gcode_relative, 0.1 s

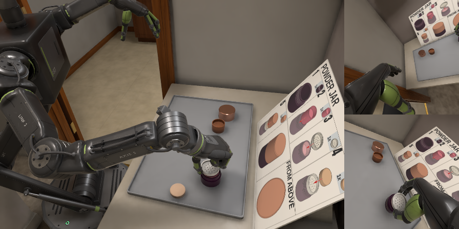R 589 -453 64, 0 1 -100, 94 34 1, 43, tips 15 16 124, 24 74 125, 6 75 125, -10 42 56, -22 41 51. L 425 -32 281, 0 0 -100, -100 0 0, 96, tips 15 12 123, 21 -106 124, 4 -106 125, -13 -107 122, -28 -104 102. Camera 485 -900 624, 2 77 -63, 99 -9 -7

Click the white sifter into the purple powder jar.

T1 G91 G1 X1.1 Y-0.6 Z-1.9 A-0.2 B0.5 C0.0 S28.8
